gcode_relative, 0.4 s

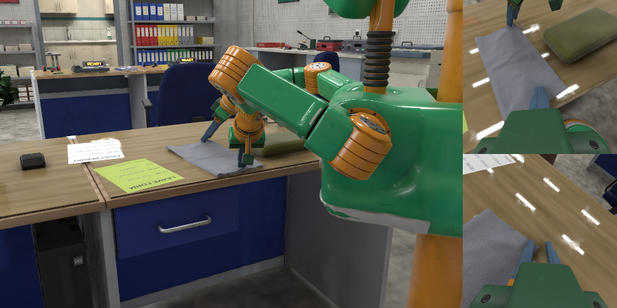R 533 -399 157, 61 -23 -76, -14 -97 18, 24. L 354 -185 152, 28 -61 -74, -92 -40 -1, 0. Camera 67 771 476, 30 -91 -29, -95 -31 -1

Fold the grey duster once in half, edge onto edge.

T1 G91 G1 X-1.8 Y0.3 Z3.4 A5.9 B-1.8 C-0.8 S29.9
